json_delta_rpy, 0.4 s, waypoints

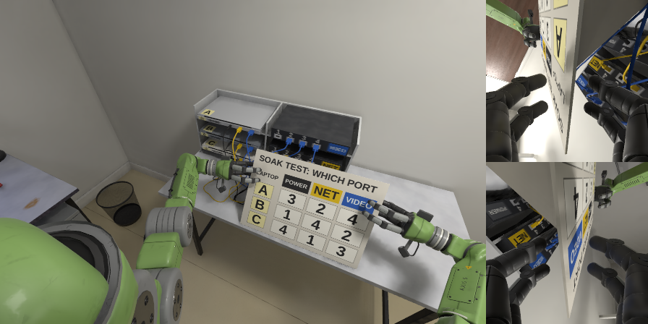R 638 -156 991, 28 96 -4, -82 26 51, 48, tips 18 -31 146, 18 34 146, -18 33 146, -18 -30 146. L 631 221 990, 31 -95 -4, 81 29 -51, 47, tips 18 31 146, 18 -31 146, -18 -31 146, -18 30 146. Base. Head 25 41. Camera 111 36 1528, 68 32 -66, 42 -91 0

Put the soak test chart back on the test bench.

{"right": {"position": {"x": -0.5, "y": -1.9, "z": 0.7}, "grip": 0.37, "thumb": {"thumb_x": 0.0, "thumb_y": -0.9, "thumb_z": -0.1}, "index": {"index_x": 0.0, "index_y": -1.9, "index_z": 0.2}, "middle": {"middle_x": 0.0, "middle_y": -0.2, "middle_z": 0.1}, "ring": {"ring_x": 0.0, "ring_y": -1.7, "ring_z": -0.1}}, "left": {"position": {"x": -0.5, "y": 2.1, "z": 0.7}, "grip": 0.39, "thumb": {"thumb_x": 0.0, "thumb_y": 1.0, "thumb_z": -0.1}, "index": {"index_x": 0.0, "index_y": -1.7, "index_z": -0.1}, "middle": {"middle_x": 0.0, "middle_y": -1.4, "middle_z": -0.1}, "ring": {"ring_x": 0.0, "ring_y": 1.6, "ring_z": -0.1}}, "base": {"forward": -0.2, "left": -0.1, "turn_left": 0.0}, "head": {"pan": -0.1, "tilt": 0.0}}
